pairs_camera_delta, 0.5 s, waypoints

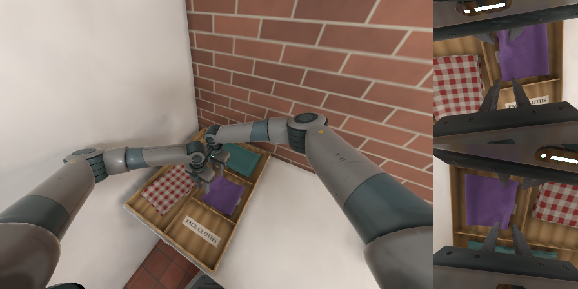R 3 149 831, 6 73 68, -85 -33 42, 34. L -65 217 763, 6 73 68, 85 33 -42, 34. Base. Head 2 45. Camera 1585, 0 -70 -71

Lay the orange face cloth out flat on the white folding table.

R: position x=+36 y=-7 z=-45 rotation rx=+1.6 ry=+5.4 rz=+8.5 | L: position x=-25 y=+2 z=-24 rotation rx=+0.4 ry=+4.7 rz=+4.6 | base forward=+0 left=+0 turn_left=+0.0
